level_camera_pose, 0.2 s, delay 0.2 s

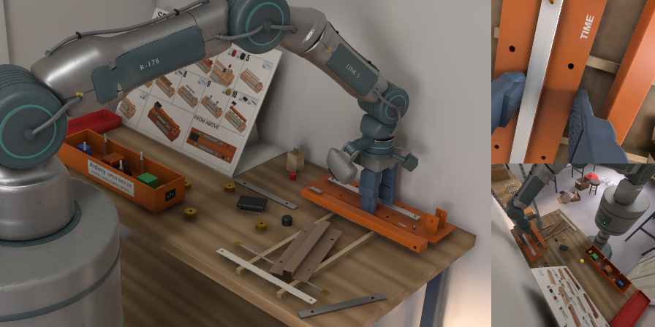R 290 873 1453, 0 100 0, -69 0 -73, 51. Base. Camera 895, 2 47 88, 100 -4 0
R572718613500600500431500427051 B500500500

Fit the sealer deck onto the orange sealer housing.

R572719613500600500431500427041
